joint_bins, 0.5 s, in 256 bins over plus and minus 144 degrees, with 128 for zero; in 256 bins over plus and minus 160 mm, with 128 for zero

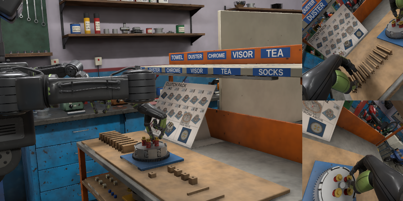R joints 90 21 -94 97 53 -94 103, 536 -67 106, 0 0 -100, 89 -45 0, 5, tips 15 32 124, 17 60 125, 7 45 63, -10 43 56, -22 42 51. L joints 94 76 -86 122 76 -65 35, 448 284 171, -2 -1 -100, -97 25 2, 21, tips 15 -29 125, 24 -65 126, 6 -64 125, -10 -41 66, -21 -39 59. Torso joints 430. Base. Camera -31 -1052 398, 48 86 -14, 87 -49 -5

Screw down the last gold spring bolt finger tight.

129 128 129 129 129 128 127 15 128 128 128 128 128 128 128 128 129 128 128 129 128 128 128 128 128 128 128 128 128 128 56 128 128 128 128 128 128 128 128 128 128 128 128 128 128 128 128 128 128 128
